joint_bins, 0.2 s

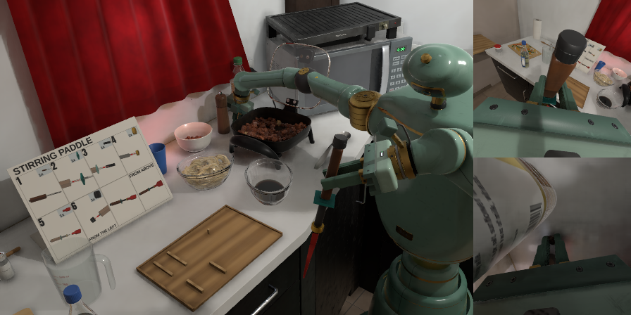R joints 90 101 -101 39 125 -74 -64, 167 -874 917, 8 -26 -96, -37 89 -27, 12. L joints 105 47 -56 107 105 -68 35, 559 110 1301, 63 -69 -35, -74 -67 -2, 26. Torso joints 288. Base. Camera 1075 655 1801, -43 -74 -51, -84 54 -8

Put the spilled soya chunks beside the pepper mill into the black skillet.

128 128 128 128 128 128 128 26 128 128 128 128 128 128 128 0 128 128 128 128
